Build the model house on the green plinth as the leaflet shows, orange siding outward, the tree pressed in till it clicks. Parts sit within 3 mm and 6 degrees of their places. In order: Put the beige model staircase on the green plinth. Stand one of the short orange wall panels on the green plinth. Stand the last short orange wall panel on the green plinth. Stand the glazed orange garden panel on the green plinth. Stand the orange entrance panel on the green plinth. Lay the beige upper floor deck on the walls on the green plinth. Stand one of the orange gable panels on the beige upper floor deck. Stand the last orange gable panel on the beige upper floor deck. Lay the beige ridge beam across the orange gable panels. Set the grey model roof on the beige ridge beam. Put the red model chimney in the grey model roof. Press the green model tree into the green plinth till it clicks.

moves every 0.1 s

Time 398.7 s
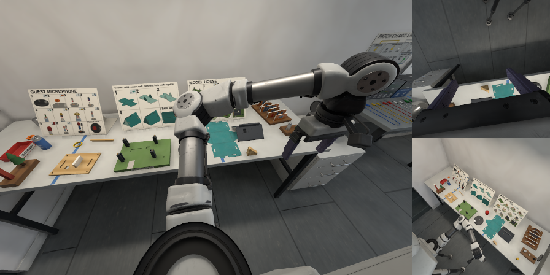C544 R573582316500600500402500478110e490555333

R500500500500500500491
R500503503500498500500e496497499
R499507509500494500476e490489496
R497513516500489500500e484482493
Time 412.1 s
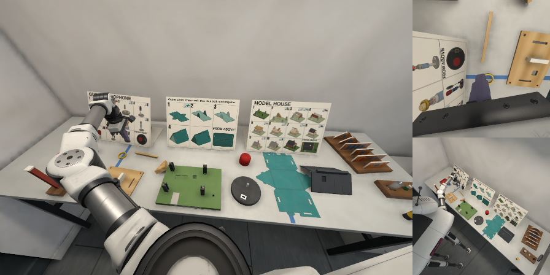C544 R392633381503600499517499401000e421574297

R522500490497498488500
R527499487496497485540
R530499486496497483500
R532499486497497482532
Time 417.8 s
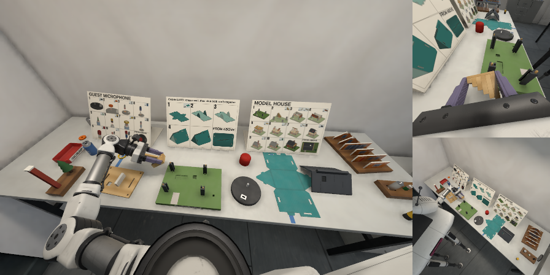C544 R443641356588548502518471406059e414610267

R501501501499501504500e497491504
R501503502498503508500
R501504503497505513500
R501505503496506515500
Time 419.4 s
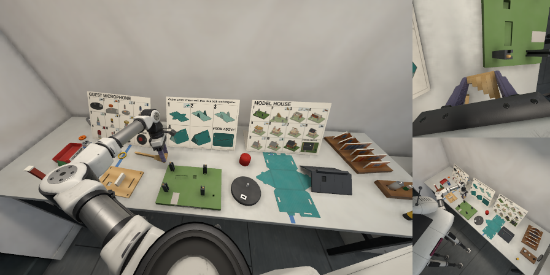C544 R444648363511596474511473404059e417581290

R499502507502507519500
R500502507502507519500
R500501507502508519500
R500502507503508519500
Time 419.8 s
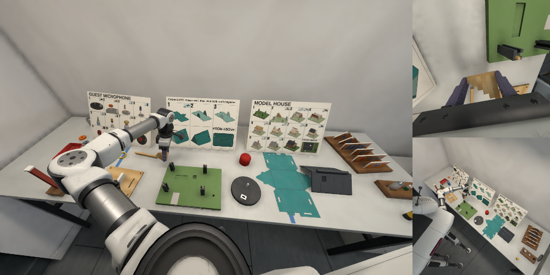C544 R443649365482596477508478403059e420575296

R500501508504507518500
R500501508504507518500
R500500508504507518500
R500500508505508518500
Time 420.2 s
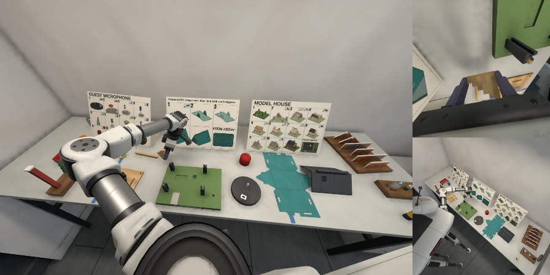C544 R443649368459590484504484401059e425570302

R501500508506508518500
R501500508506508518500
R501499509506507518500
R502500509507507518500
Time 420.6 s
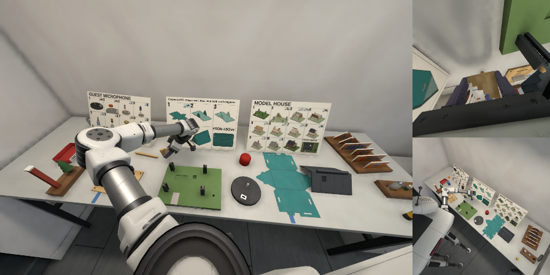C544 R444649372437578497496492400059e431567308

R501500508507507517500
R501501506507507515500
R501508504504504509500
R501516503
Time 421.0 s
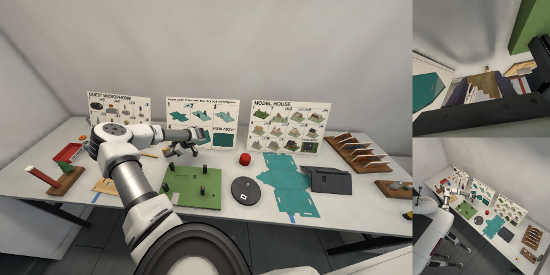C544 R444651375423563509488500401059e436567313

R501514502
R500506500500500500500
hold
hold
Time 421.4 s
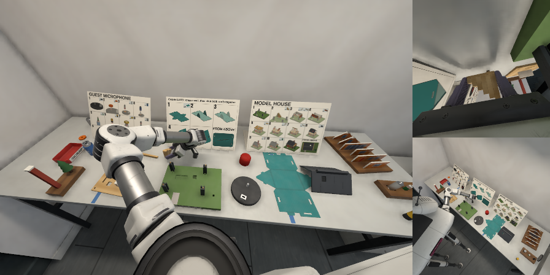C544 R444653375423563509488500401059e437569314

hold
R500508500
R500515500
R500516500
R500511501
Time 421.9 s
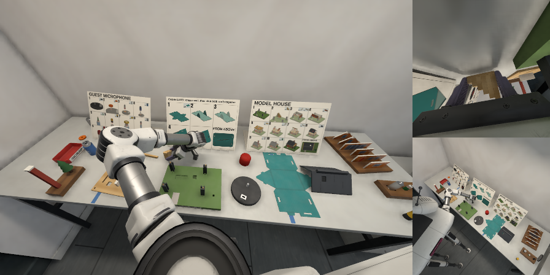C544 R444657375423563509488499401059e437572315

R500508500
R500505500
R500503500
hold
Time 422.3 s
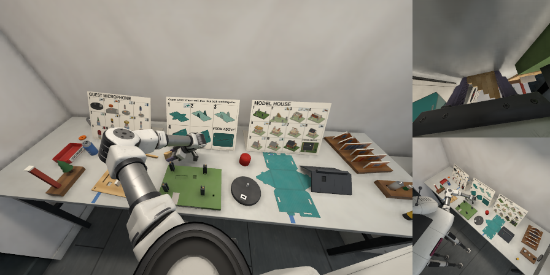C544 R444660375422562509488500401059e438573316

hold
R500501500
R500500500499500499517
hold
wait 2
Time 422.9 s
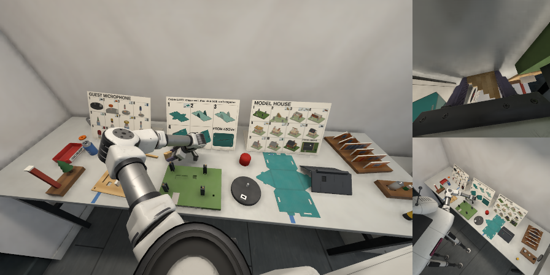C544 R444660375423563509488500401059e438573315

hold
hold
hold
hold
R500489500
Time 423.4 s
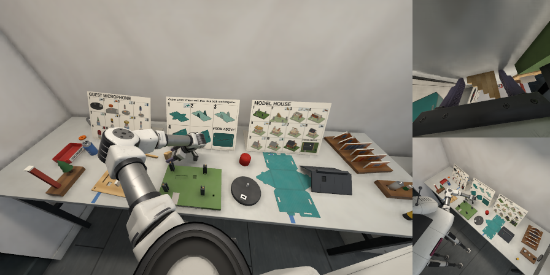C544 R444660375423563509488500401076e437573315

R500476500e496486495
R499460500e493478491
R499455499500499500493
R498466498500494497500
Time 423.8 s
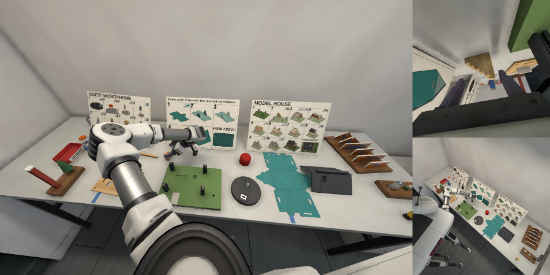C544 R444646375423563509489500401076e435565312

R499484497500488493485
R499495497500483491500
R500497496500482490478
R500497496500482490500e501496500
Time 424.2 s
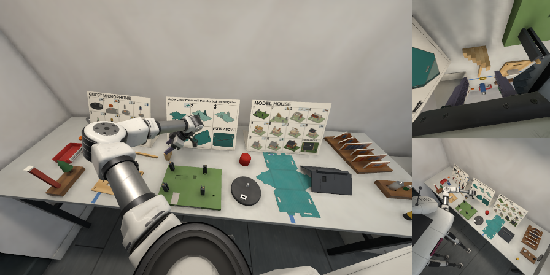C544 R444641373430572494509500400054e434565311

R500497496501483491493e502492500
R500497497502483491500
R501498498503483490500
R500498497504482490500
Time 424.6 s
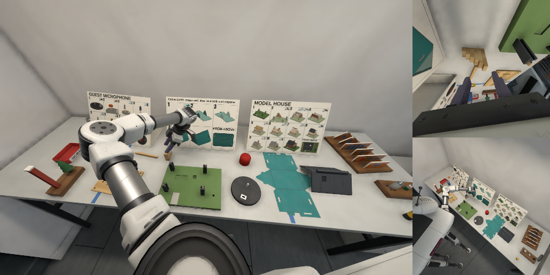C544 R444640372444581481532500405047e433563310

R500497498504483491500
R500497498504483492500
R501497498505483492503
R500497498505482492500
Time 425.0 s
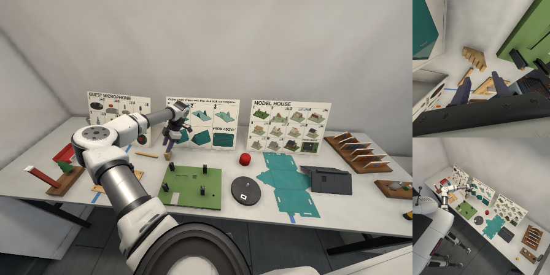C544 R444639371460588474554500416047e430565307

R500497498506482492500
R500497499507483492495
R500497500507483493500
R500497500507483493500
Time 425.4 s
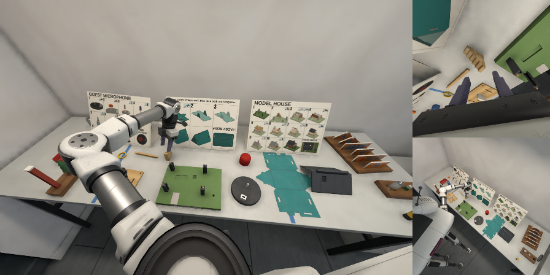C544 R444638371476594474573500432050e426567303

R500497500508483494505
R500496500508483494500
R500496500508482495500
R500496501509482495500
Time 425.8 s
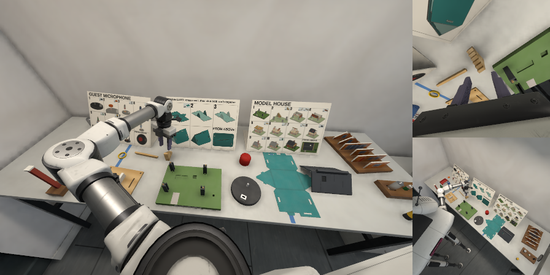C544 R444636371489598481588500452045e422568297

R499497501509483496500
R499497501509483496500
R499498501509483497500
R499498502509484497500
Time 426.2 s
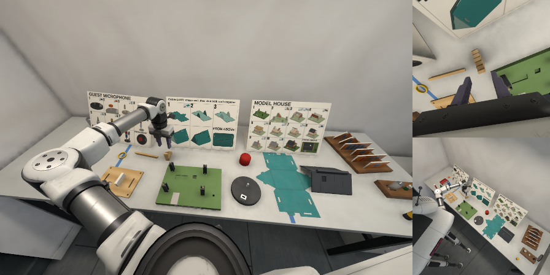C544 R444635371498600492597500475045e417568290

R499500501508486498500
R499508501505491499500
R499515500
R500513500501499500500
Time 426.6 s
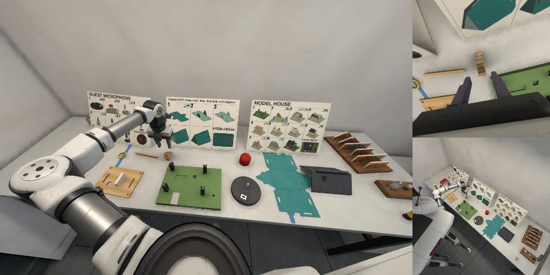C544 R443638372500600500599500488045e415570287

R500506500
hold
hold
hold
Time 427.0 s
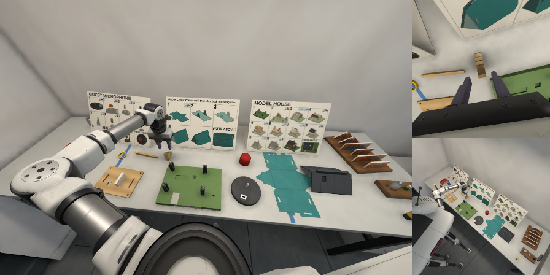C544 R443639372500600500599500489045e415571286

R499511500
R499522499499499500493
R500529499499498500500
R500528500500499500491
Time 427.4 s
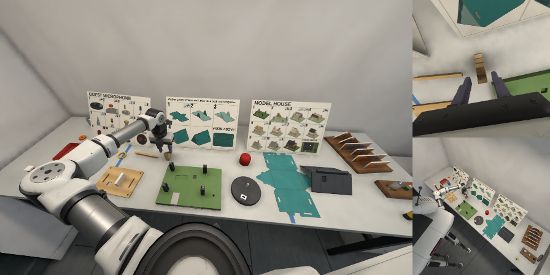C544 R443646371500600499599500490045e415574287

R500525500
R500522500
R500513500
hold
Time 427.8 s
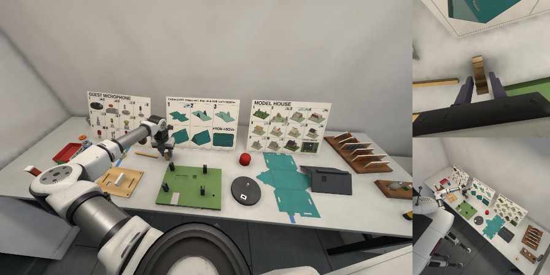C544 R443655371500600500599500490036e415578287

R500500500
R500500500500500500464
hold
hold
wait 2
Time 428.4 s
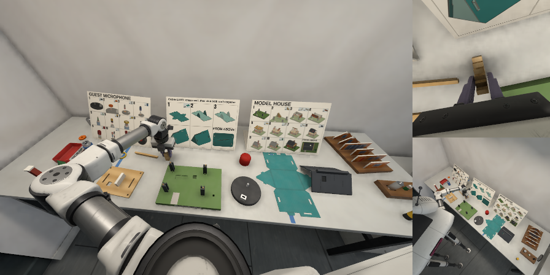C544 R443655371500600500599500490022e415579287

hold
hold
hold
R500493500
R500486500
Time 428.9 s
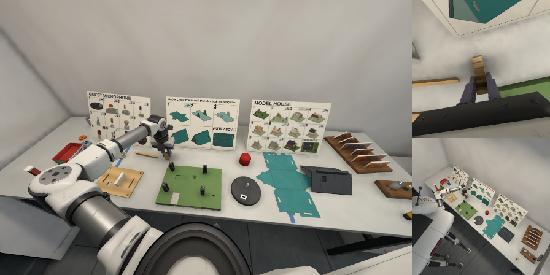C544 R443654371500600500599500490022e415578287

R500480500
R500479500e499494498
R500480501e500492499
R500484500e500492499
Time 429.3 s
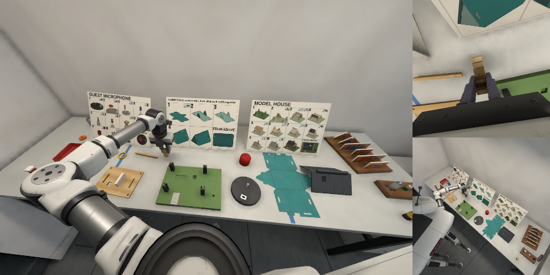C544 R443646371500600500599500490022e415575287

R500490500e500494499
Re500498500
R500500500
hold
hold
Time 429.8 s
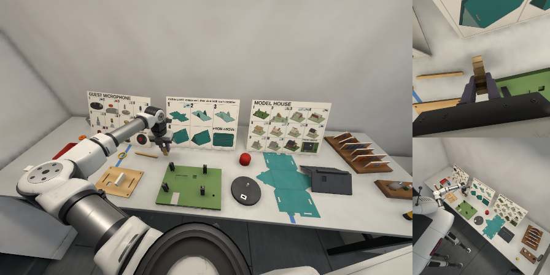C544 R443644371500600500599500490022e415573287

R502497497500504501500
R503494494500508501500
R505490492500513500500
R506488490500516499500
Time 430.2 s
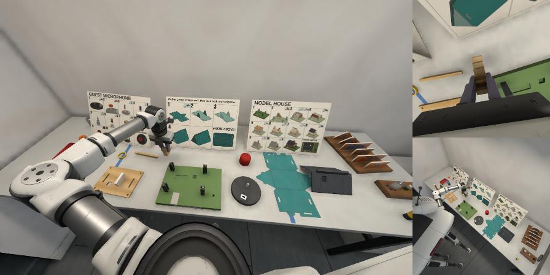C544 R445641369499600500597501477022e414572285

R507486488500518500500
R508485487500519500500
R508485487499519500500
R508485487499519500500
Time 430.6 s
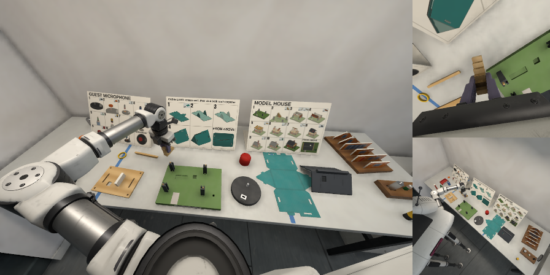C544 R448635364499600500588501452022e413569282

R508485488500520500500
R508486487500520500500
R508487487500519499500
R509488487499519499500
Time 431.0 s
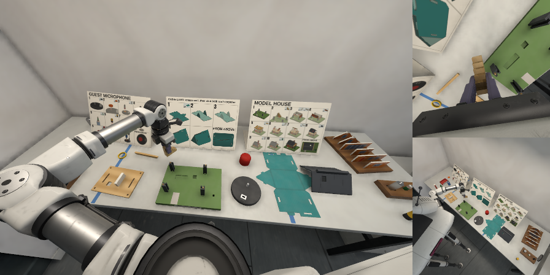C544 R451630359500600500571500430022e412566278

R509490486499519500500
R509491485500520500500
R510494484500520500500
R511496483500519500500
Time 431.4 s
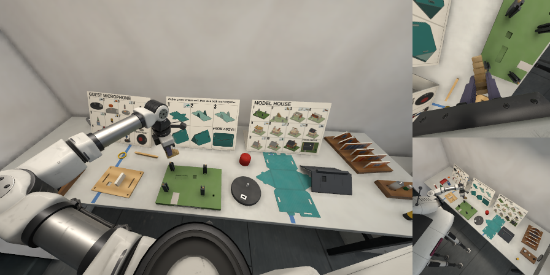C544 R455626353499600500549500413022e411564274

R511497483500519500500
R511498483500519500500
R511500482499520500500
R511501482499520500500
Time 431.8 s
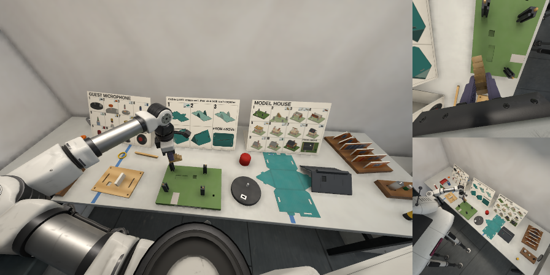C544 R460626345499600500524500403022e410564271

R511503484499519499500
R510506485500518499500
R508511487500518500500e497511495
R506516489500516500500
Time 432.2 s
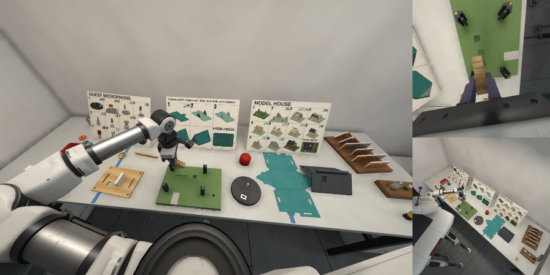C544 R463629340499600500498500400022e409567268

R504525494500510500500
R502533497500504500500
R501532499
R501526499
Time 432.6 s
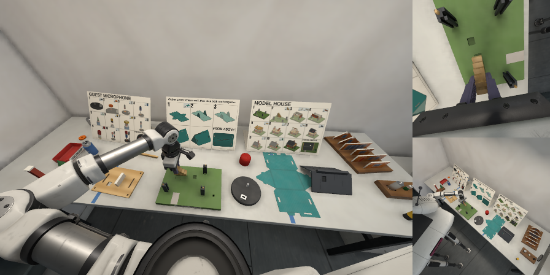C544 R464641338500600500492500400022e408573268

R500515500
hold
R500500500
hold
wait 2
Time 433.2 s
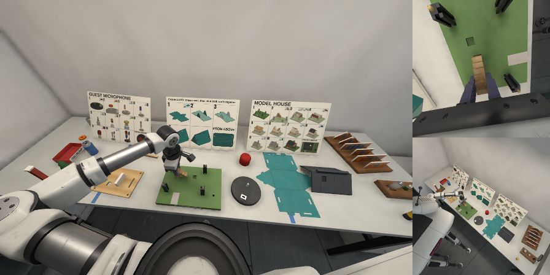C544 R464644338500600500492500400022e408575268

R499507501
R498513501
R498515501
R499512500
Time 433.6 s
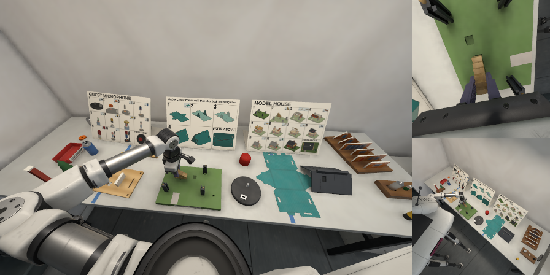C544 R464648339500600500492500400022e408577269

R500509500
R500507500
R500506500
R500505500
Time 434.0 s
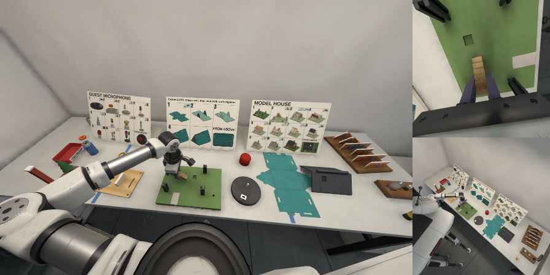C544 R464651339500600500492500400022e408578269

R500503500
hold
hold
R500501500500500500514
R500501500500500500511
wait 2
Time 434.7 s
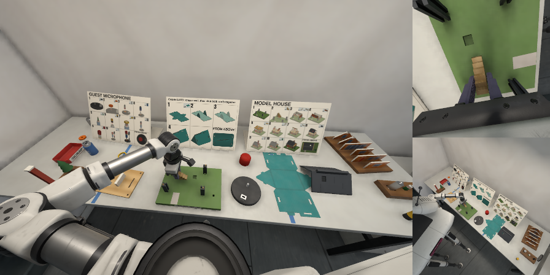C544 R464652339500600500492500400033e408579269

hold
hold
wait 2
R500489500
R500477500
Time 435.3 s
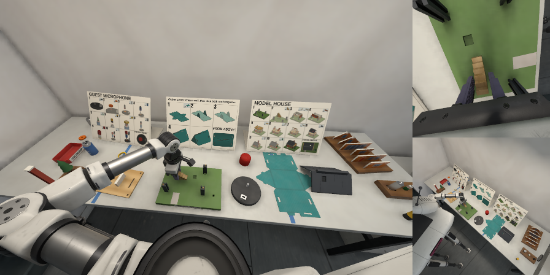C544 R464651339500600500492500400033e408578269

R499467500
R500463500
R500467500e500485497
R500475500e500492498
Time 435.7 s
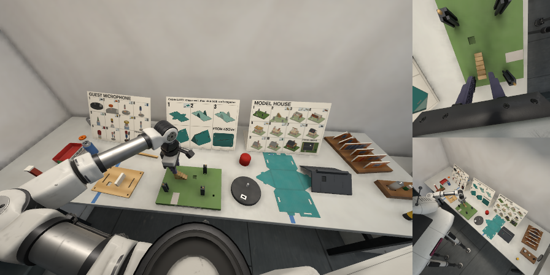C544 R464637339500600500492500400033e408571268

R500487500e500495499
R500495500e500498500
R500500500
hold
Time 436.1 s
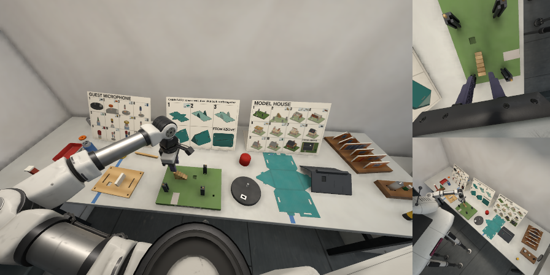C544 R464634339500600500492500400033e408570267

hold
B499499500
B499497499
B499493497
B499488495
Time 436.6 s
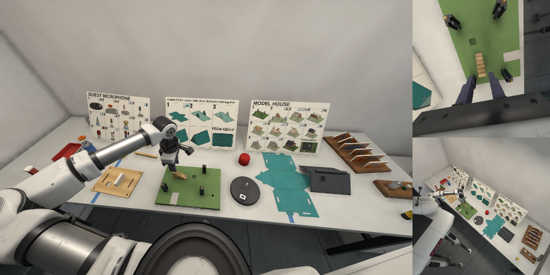C544 R464634339500600500492500400033e409570268

B498484494
B497480493
B496477492
B496473490
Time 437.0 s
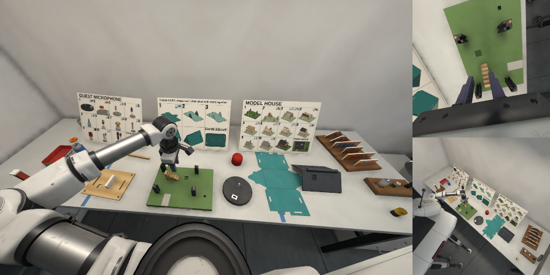C544 R464634339500600500492500400033e410570268

B496470489
B495467487
B494464486
B494461485
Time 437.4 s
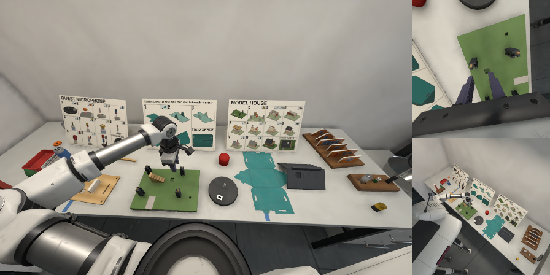C544 R464634339500600500492500400033e411570268

B494459485
B494457484
B493455484
B493454483
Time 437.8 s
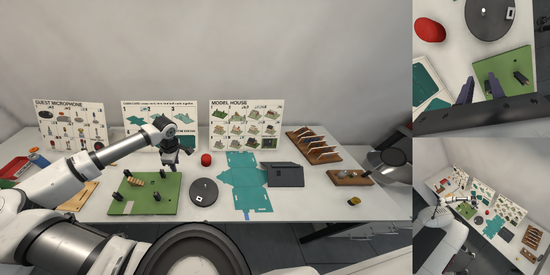C544 R464634339500600500492500400033e408570267

B493453482
B493453482
B493452482
B493452482
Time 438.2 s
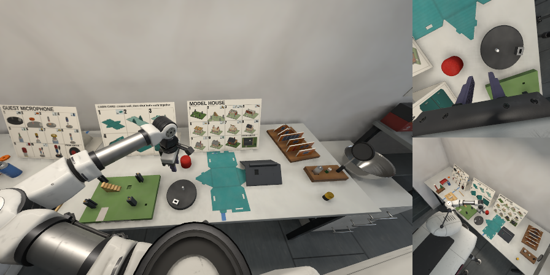C544 R464634339500600500492500400033e408570267

B493453482
B493454483
B493455484
B493456484
